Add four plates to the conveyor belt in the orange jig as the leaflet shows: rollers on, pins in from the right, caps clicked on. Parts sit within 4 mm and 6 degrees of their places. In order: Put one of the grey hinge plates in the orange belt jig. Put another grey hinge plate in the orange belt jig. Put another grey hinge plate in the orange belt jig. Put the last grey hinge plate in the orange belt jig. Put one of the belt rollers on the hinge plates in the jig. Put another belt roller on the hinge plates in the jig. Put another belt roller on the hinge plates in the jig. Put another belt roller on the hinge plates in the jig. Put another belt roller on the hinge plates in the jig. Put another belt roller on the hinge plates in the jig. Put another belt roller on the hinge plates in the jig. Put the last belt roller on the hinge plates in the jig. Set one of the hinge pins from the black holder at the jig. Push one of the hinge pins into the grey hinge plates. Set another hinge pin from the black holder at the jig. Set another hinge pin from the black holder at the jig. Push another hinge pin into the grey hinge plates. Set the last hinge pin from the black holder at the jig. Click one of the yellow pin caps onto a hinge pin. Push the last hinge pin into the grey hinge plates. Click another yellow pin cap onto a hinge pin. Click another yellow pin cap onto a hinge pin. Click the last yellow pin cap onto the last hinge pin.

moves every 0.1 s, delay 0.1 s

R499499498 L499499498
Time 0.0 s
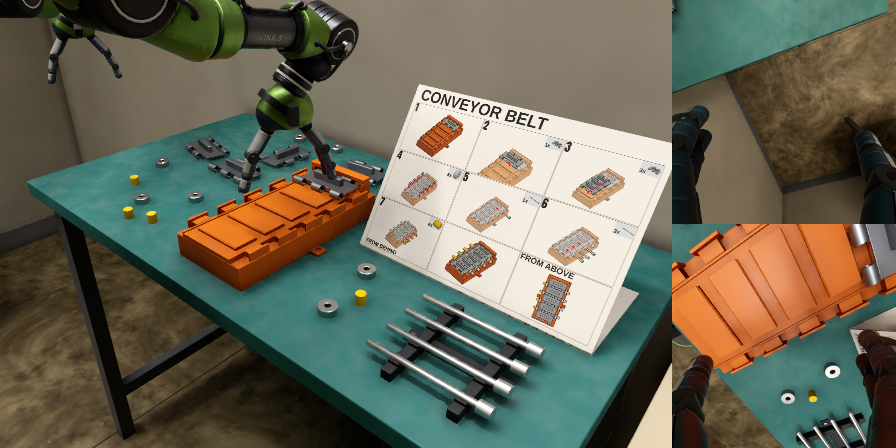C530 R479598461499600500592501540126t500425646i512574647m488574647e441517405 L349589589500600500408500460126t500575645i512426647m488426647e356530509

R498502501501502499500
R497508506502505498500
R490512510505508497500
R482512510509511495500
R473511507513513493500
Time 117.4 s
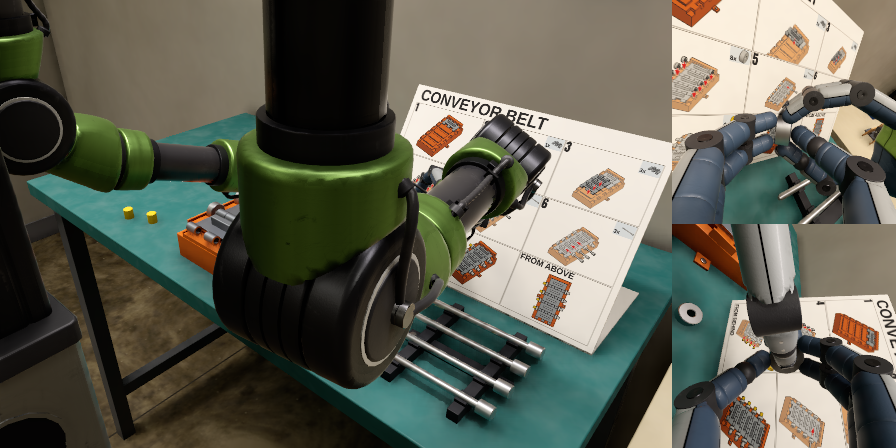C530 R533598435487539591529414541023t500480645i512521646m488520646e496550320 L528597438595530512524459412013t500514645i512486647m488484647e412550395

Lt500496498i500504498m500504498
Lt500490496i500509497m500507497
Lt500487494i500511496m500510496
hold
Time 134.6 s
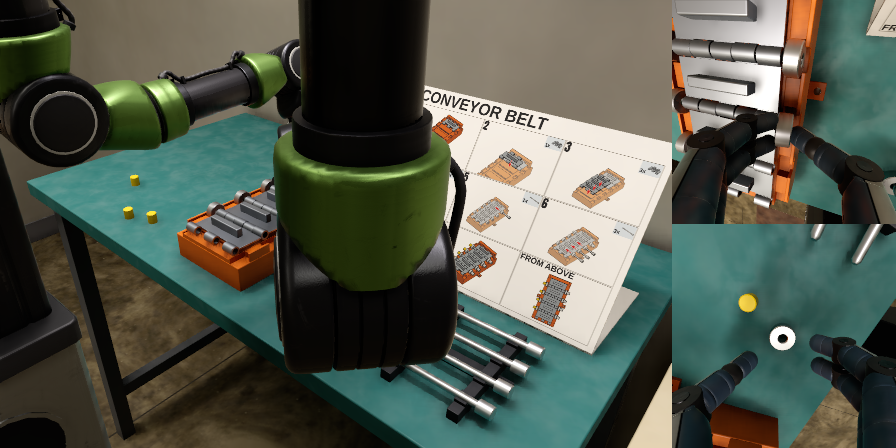C530 R495619419499600495479495402047t500467645i512531646m488532646e502550320 L483612459480596518572527436009t500513644i512487646m488487646e419550401

L501502499499500499500
L502501498499500498500
L501501498497500497500
L499502499495500494500
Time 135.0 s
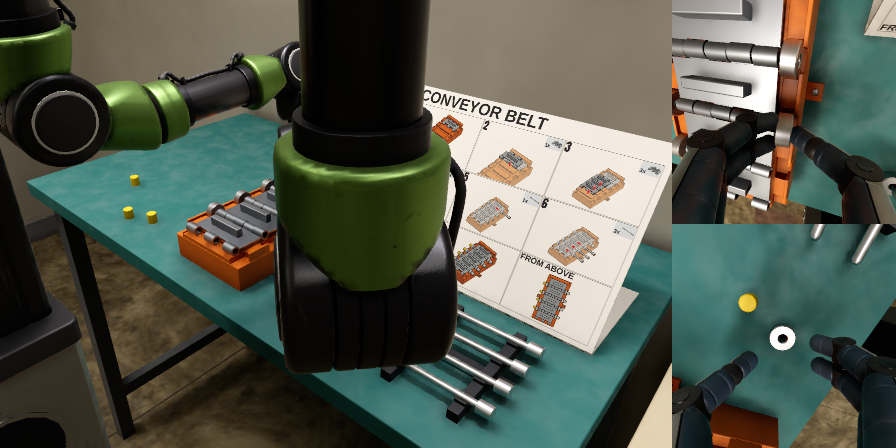C530 R495619419499600495479495402047t500467645i512531646m488532646e502550320 L483613459481597517572525435009t500513644i512487646m488487646e419550401

L498503500493500492500
L497504501492500491500
L497503501493500492500
L498502500
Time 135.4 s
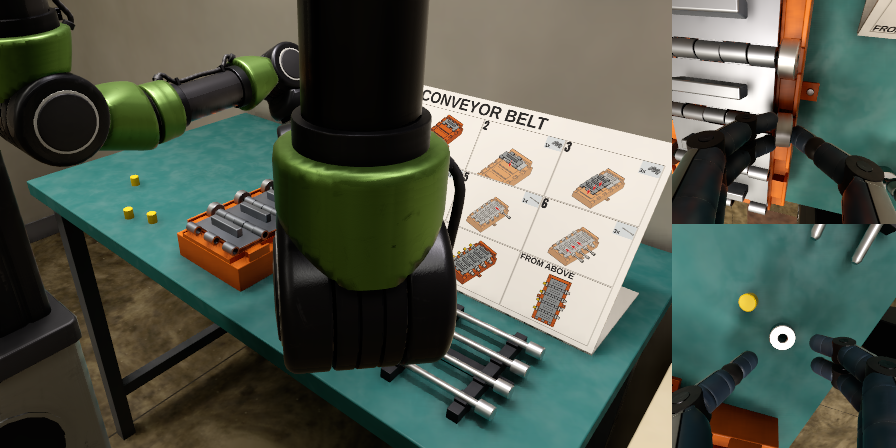C530 R495619419499600495479495402047t500467645i512531646m488532646e502550320 L483614459488599511574516434009t500513644i512487646m488487646e419550401

hold
hold
hold
R500506499 Lt500492497i500508497m500507497
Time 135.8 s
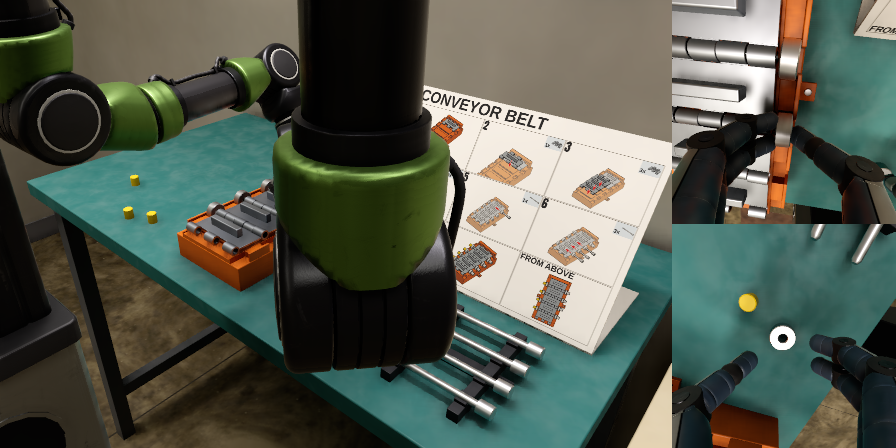C530 R495619419499600495479495402047t500467645i512531646m488532646e502550320 L483614459493599507574510434009t500513644i512487646m488487646e419550401

R501513498 Lt500497499i500503499m500503499
R502520498 Lt500501500i500499500m500499500
R501522498 L500498499t500502500i500498500m500498500
R501521498 L500495499t500503500i500497500m500497500
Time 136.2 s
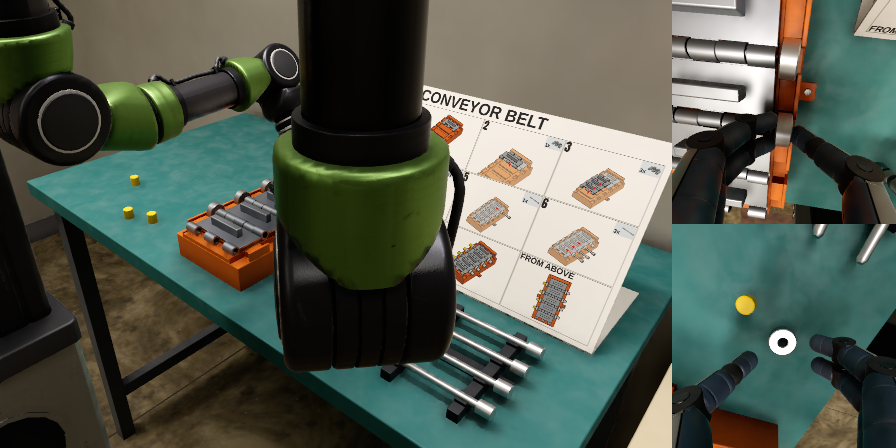C530 R495623419499600495479495402047t500467645i512531646m488532646e502550320 L483614459493600507574510434011t500514645i512486646m488486646e419550401

R500517498 L499490499i500497500m500497500
R500512499 L499486499t500502500i500497500m500498500
R499509499t500504500i500497500m500496500 L499484499t500502500
R499506499t500512500i500489500m500488500 L499485499t500503500m500499500
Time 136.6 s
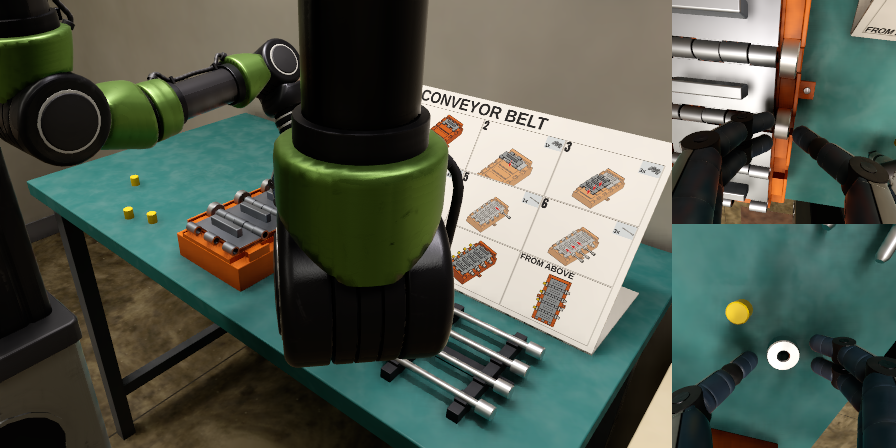C530 R496629419499600495479495402047t500467645i512531646m488532646e502550321 L483612459493600507574510434017t500516645i512483646m488483646e419550401

R499504499t500512500 L499487499t500503501i500499500
R500502499t500505500i500497501m500497500 L499490499m500499501
Rt500504499i500498500m500497500 L500493499
Rt500509497i500494498m500493498 L500495499
